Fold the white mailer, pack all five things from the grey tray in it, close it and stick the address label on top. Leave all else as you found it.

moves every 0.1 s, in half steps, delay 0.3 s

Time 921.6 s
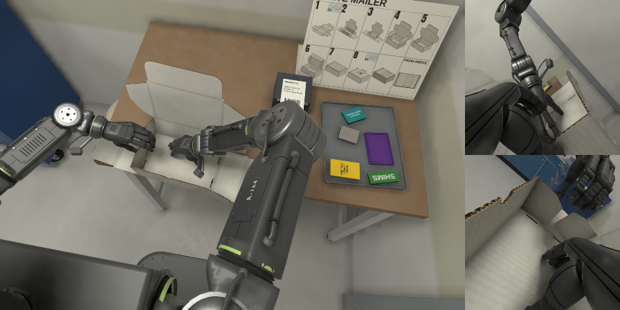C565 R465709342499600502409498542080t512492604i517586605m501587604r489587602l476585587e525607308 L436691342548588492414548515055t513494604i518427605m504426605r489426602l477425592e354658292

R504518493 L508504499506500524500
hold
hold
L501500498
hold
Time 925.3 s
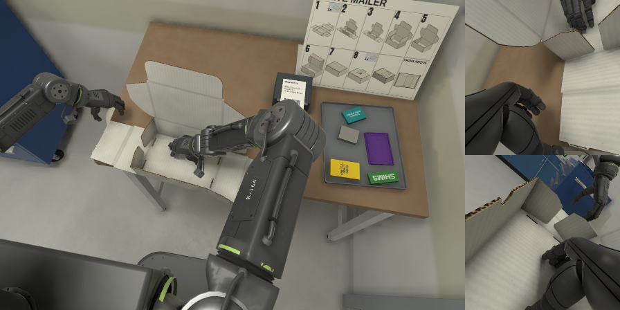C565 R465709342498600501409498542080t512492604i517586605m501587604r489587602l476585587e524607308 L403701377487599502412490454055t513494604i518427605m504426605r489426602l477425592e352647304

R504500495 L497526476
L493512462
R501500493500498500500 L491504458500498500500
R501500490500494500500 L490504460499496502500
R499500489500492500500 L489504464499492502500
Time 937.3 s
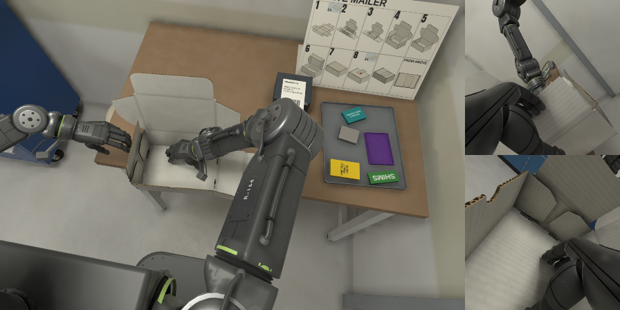C565 R464709338497600501405497531080t512491603i517586605m503586605r489587602l476585587e523606308 L425678336541591498409541505057t513497605i517427606m504428605r489426602l477426592e334641290

L538562496499498483500t500510499i501490500m500495500
L526552501501500498500t499521501m500492501
L515540505501500514500i500484501m500492501
L509526505502500525500t500509500i500491500m500497500
Rm500488502 L509518502501500533500t500503500i500498500
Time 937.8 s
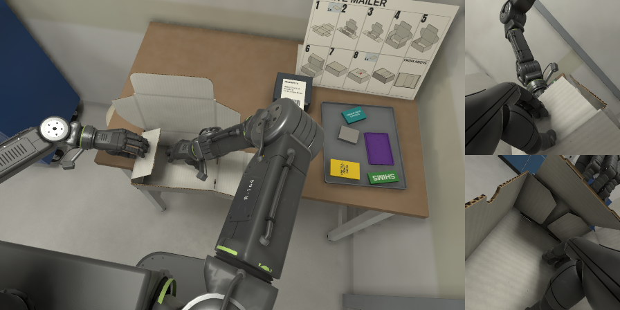C565 R464709338497600501405497531080t512491603i517586605m503586605r489587602l476585587e523606308 L434689335554584498416554504043t513487604i518432605m504429605r489426602l477426592e343652287

L511514499501500535500i500501500m499501501
L513510498503500534500i500502500e504476538
L511508499502500525500
Li500501500
Rm501488501
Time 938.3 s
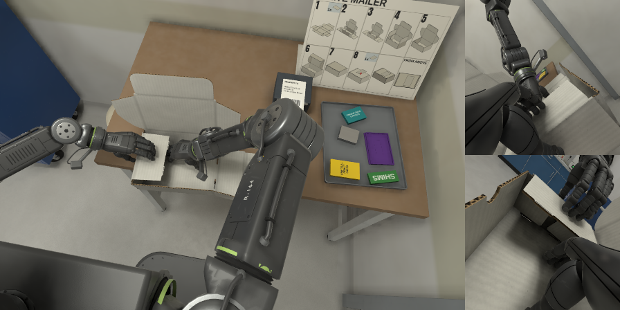C565 R464709338497600501405497531080t512491603i517586605m503586605r489587602l476585587e523606308 L435693336535593498407535505056t513495605i518426605m503426605r489426602l477426592e344649293

hold
hold
hold
L504506498501500508500
L504512498500500516500
L507516498500500521500
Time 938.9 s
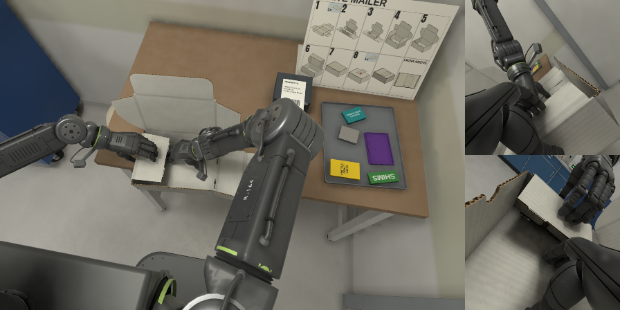C565 R464709338497600501405497531080t512491603i517586605m503586605r489587602l476585587e523606308 L436693336530595499405530505056t513495605i518427605m503426605r489426602l477426592e344648296

L507522498500500524500m500501501
L506524500500500524500
L504520501500500524500
L503520500502500523500m500503501
L503520500501500520500
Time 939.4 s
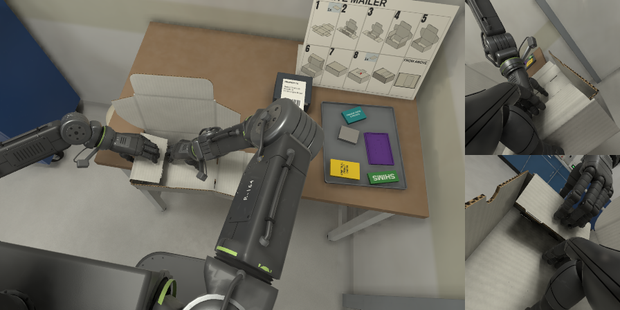C565 R464709338497600501405497531080t512491603i517586605m504586605r489587602l476585587e523606308 L436695336518598500402518505057t513495605i518427605m503425605r489426602l477426592e346647298

L503516500501500517500
Rm500488502 L503514500501500517500
L503512500501500514500
L503508500m501502500
L503506500
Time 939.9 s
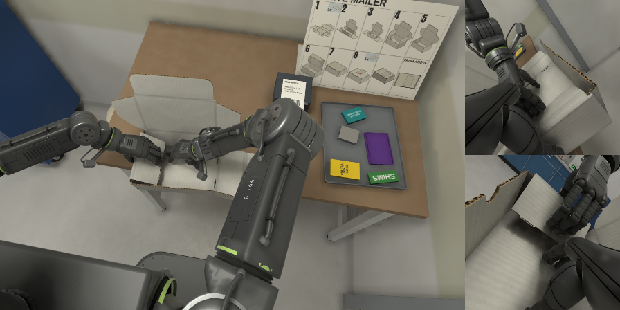C565 R464709338497600501405497531080t512491603i517586605m504586605r489587602l476585587e523606308 L436699336505600500400505505056t513495605i518427605m503427606r489426602l477426592e349648301

hold
L500504500500500503500
L500502500
L500502500499500502500
Rt497506500
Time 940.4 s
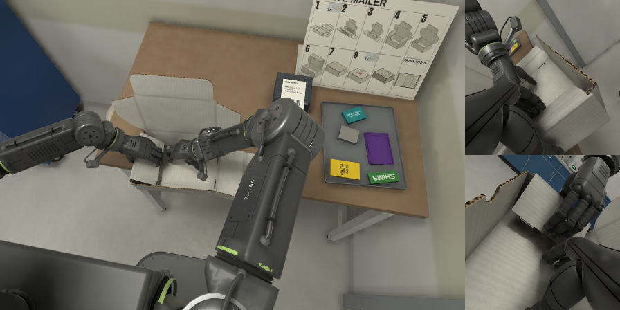C565 R464709338497600501405497531080t512491603i517586605m503586605r489587602l476585587e523606308 L436700336501600501400501505056t513495605i518427605m504427606r489426602l477426592e351648302

hold
Rm500488501 Lt500499500i500502500m499501500r500501500l499500500
L501504498t500495500i500506500r500505500l500504500
L500508500m499500500l500503500
L497512500t500495500i500501500r500505500l500501499
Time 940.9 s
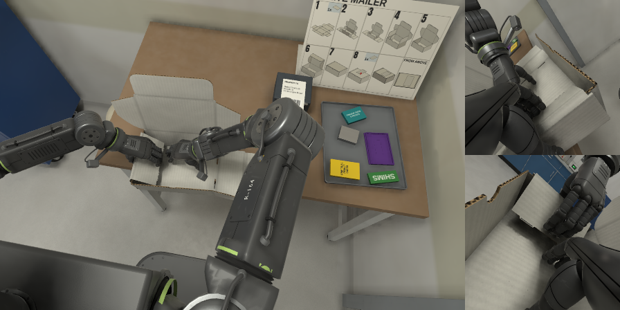C565 R464709338497600501405497531080t513491603i517586605m503587605r489587602l476585587e523606308 L436700336501600500400501505055t513495605i518427605m504427606r489426602l477426592e351648302

L493514502t500496500i500499500r500505500l499498498
L490516502t500496500r500499500
Rt498506501 L489518501t500496500r500499500l499496499
L489518501t500496500m501500500l500494499
L487520502t500496500
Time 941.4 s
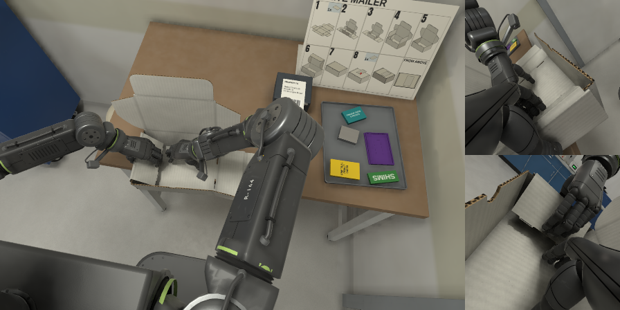C565 R464709338498600501405497531080t512491603i517586605m503587605r489587602l476585587e523606308 L436701336501600501400501505048t513488605i518428605m503427605r489431602l477430592e350648302

Rm500487502 L487520502t500496500r500501500
L486520501t500496500m500501500r500501500
L486520501499500502500i500502500m500501500r500501500
L483520501500500497500t500497500i500502500m500501500r500501501
Rm500486501 L485518503498500496500t500497500i500503501m500501501r500501501
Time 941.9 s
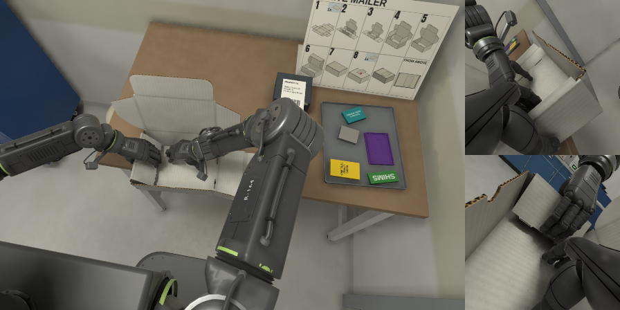C565 R464709338497600501405497531080t512491603i517586605m503587605r489587602l476585587e523606308 L434703336502600501400502506045t513483605i518425605m504424605r489427601l477424591e350648301

Lm500501501r500502501
L487514502497500500500t500497500i500503501m500501501r500501500
Rm501485501 L490512502i500503501m500501500r500501500
L490508502t499498500i500503501m500501500
L492504503t499498500i500503501m500501500r500502501
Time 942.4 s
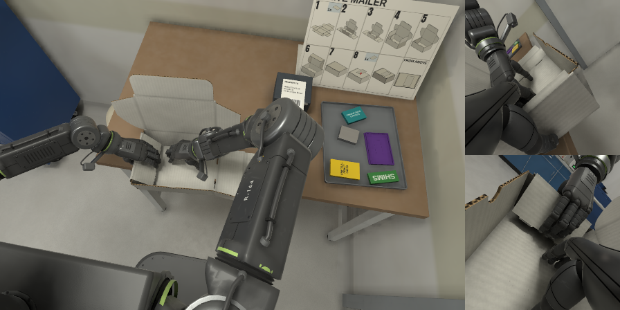C565 R464709338498600501405497531080t512491603i517586605m503587605r489587602l476585587e523606308 L433704336507600501400507506046t513479605i518420605m503420605r489422602l477424591e348649299

Lt500498500i500503501
Lt500498500i500503501m500501501r500502501
Lt500498500i499503501r500502501
Li499502501m500501501r500502501
L496506502499498502500m500501500r500502501
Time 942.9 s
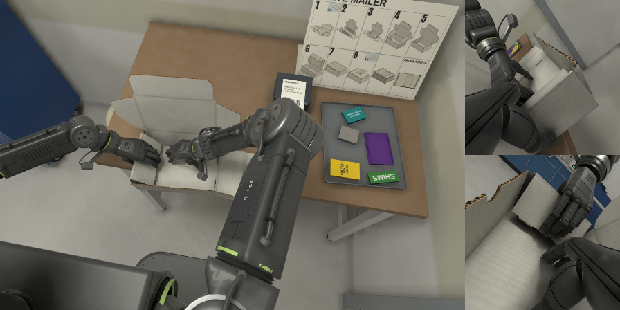C565 R464709338498600501405497531080t513491603i517586605m504586605r489587602l476585587e523606308 L432704336506600500400506506046t513474605i518416605m504416605r490418602l477424591e348648299

Lt500499500i500502500m500501500r500501500
Li500502500m500501500
Lt500503500r500501500l499498499
Rm500486502 Lt500496498i499506502m499503501r500503501
hold
Lr500503501l500499500
Lt500498499i500506501
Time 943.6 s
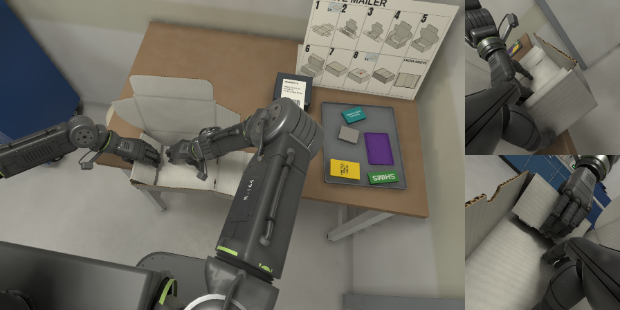C565 R464709338498600501405497531080t513491603i517586605m504586605r489587602l476585587e523606308 L432704336507600500400507506047t513474604i518415605m504414605r490416601l477422590e348648299

L499504502m500503500
hold
L500502500r500502500
hold
L500502500
Lt501498500
hold
Li499504501
L497504500
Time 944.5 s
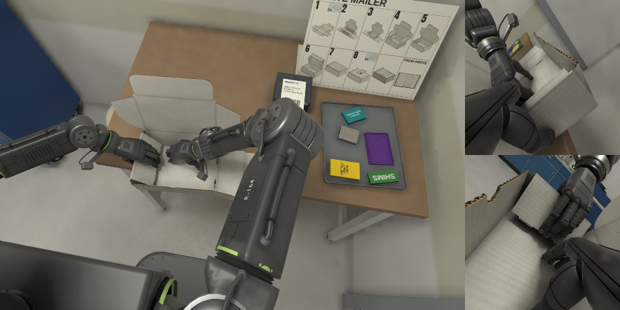C565 R464709338497600501405497531080t513491603i517586605m504586605r489587602l476585587e523606308 L432704336506600500400506506044t513473604i518417605m504416605r490417602l477421590e348648299

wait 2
R505514497 L500500500500500503500
R505492491500504500500 L516488500502500507500t500499499i500502500m500501500r500501500
R509464484499506502500 L531476500501500511500t500501500i500499500m500499500r500499500
R511428478 L531476500501500511500l500499500
R512398471t501498501m500504499 L522482495t501500500i500498500m500498500r500498500l500498499
R512392452502502501500t502496501m500511499 Lt501500500r500498500l500499500
R508402433m500511499 L501496496t500499500r500499500
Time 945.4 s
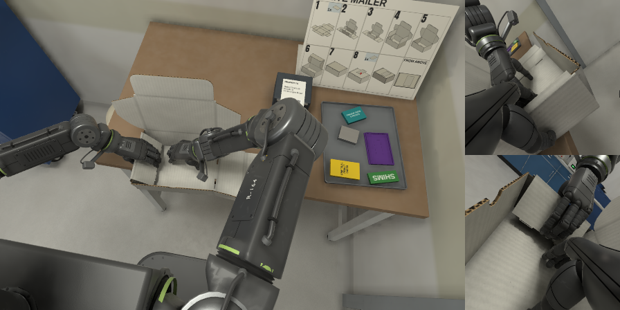C565 R465706337497600501406497533071t511496603i517586605m503574607r489587602l476585587e527603307 L434702337503600500400503506048t513475604i518415605m504415605r490417602l477421590e350648301

R503430408502502504500m500507499
R499458388500502506500 Lr500502500
R493482376501502508500 Lr500503500l500501500
R490498373502502513500 Lr500504500
R490516386506500518500 Lt499498499
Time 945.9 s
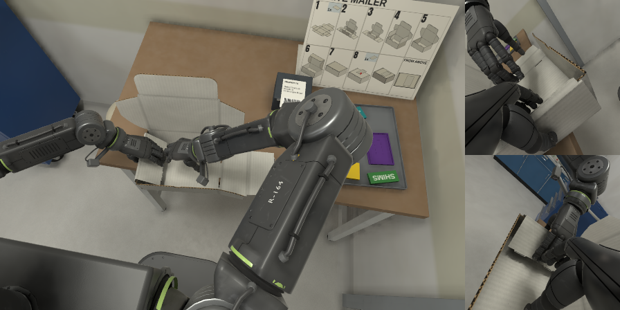C565 R466687325496600502406495535080t512493604i517586605m503585606r489587602l476585587e541593297 L436701337501600500400501506051t513476604i518413605m504413605r490415602l477420590e351648302

R491536403508500525500
R496562431511500530500 Lt500497499
R501580456513500535500 Lr500503500
R504572483510500525500 Lt500496499
R506550502
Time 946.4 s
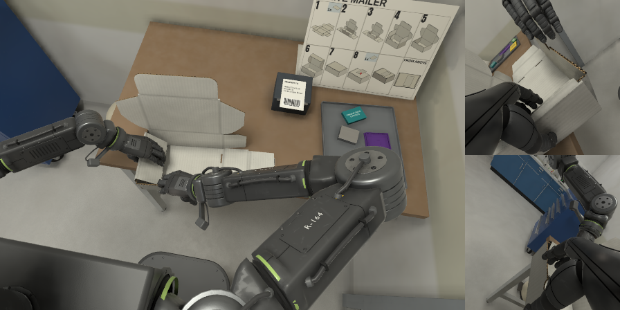C565 R464689302484599506408483535080t513493604i517586605m503586605r489587602l476585587e557615280 L436701337501600500400501506051t513477604i518413605m504413605r490417601l477421590e351648302

R503524515 Lm500501500r500503501
R500510518 Lm500502500
R497504516 Lm500504500
R500502513 Li500501500m500504500
R499500507 Li500503500
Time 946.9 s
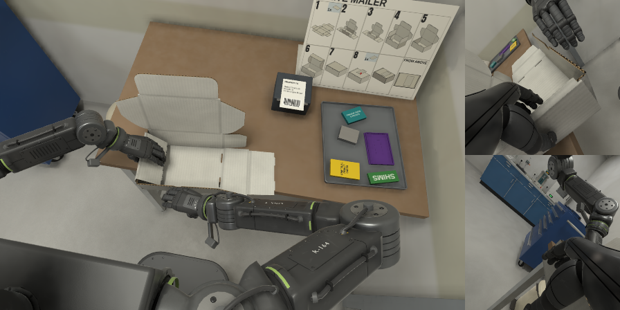C565 R465700301471595511411469533080t513493604i517586605m503586605r489587602l476585587e559627271 L436701337500600500400500506049t513476604i518414605m504414605r490418601l477421590e351648302

Rl500501500 Li500504500m500503500
Li500504500
R500500500 Lr501501500
Lt501496499
Lm500502500
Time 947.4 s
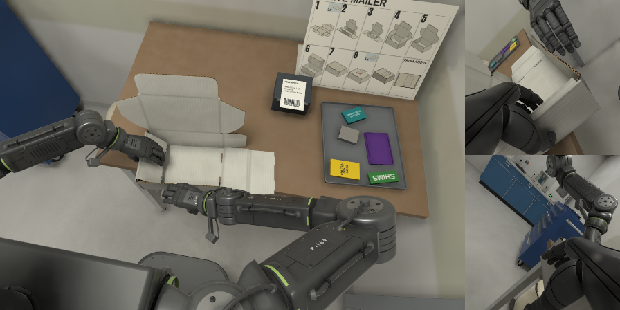C565 R464700303471595511411469533080t513493604i517586605m503586605r489587602l477585587e558627273 L436701337500600500400500506045t512475604i518417605m504417605r490420602l477421590e351648302

Lr500499500
Li500502501
R501500498l499502499 L498498496m500501501
Lr499500500
Rl499503499 Lr499502500
R500500497 L498500496t501498500i500502500r500503500
Lr500504500
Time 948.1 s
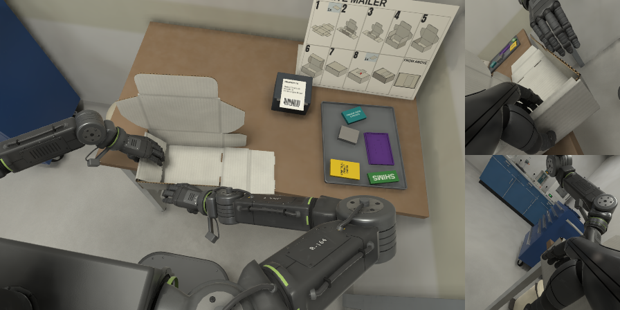C565 R465701303471595511411469533080t513493604i517586605m503586605r489587602l477585587e558627273 L436701337501600500400501506044t513475603i518418606m504418605r490419602l477421590e351648302

Rl499500500 Li500502500r500504500
Rl499501500 Lt500498500i500502500
L498500499t500505501i500499500m500505500r500499500l500511502
Rl500499500 L498502499500498500500m500504500r500499500
L497504497t500503500i500501500m500499500r500501500l500506502
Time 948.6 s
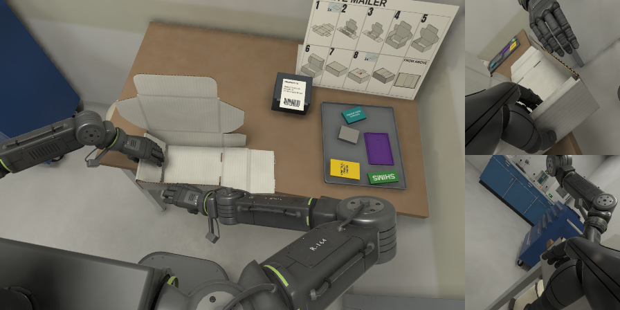C565 R465701303471595511411469533080t513493604i517586605m503586605r489587602l476587586e558627272 L436701336501600500400501506043t513475604i518420605m504419606r490423602l477421590e350648302

L497506497501496498500t500494499i500505501m500500499l500494500
L497506497m500501500
L497508497500498497500m500501500r500502500
L497508497500498497500t500495498i500504500m500501500
L497510497t501494498i500504500m500501500r500502500
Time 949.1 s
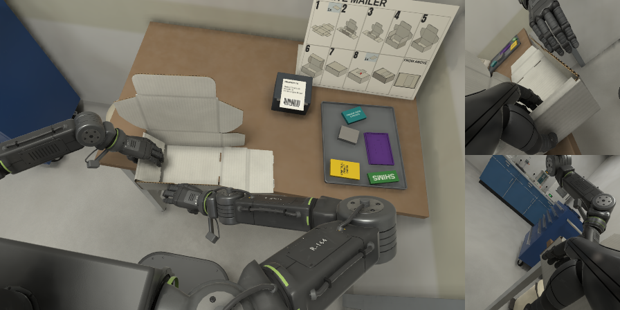C565 R465701303471595511411469533080t513493604i517586605m503586605r489587602l477583588e558627272 L436702336501600500400501504042t513476604i518421606m504421605r490423602l477424591e350648301

L498510499501500496500t501493498i500504500m500502500r500502500
L500510497500500494500t501493498i500504500r500502500
L500508497t501492498i500505500m500502500r500502500
L497508497t501491498i500505500m500502500r500503500l500501500
L496506499500500497500t501490497i500506500m500502500
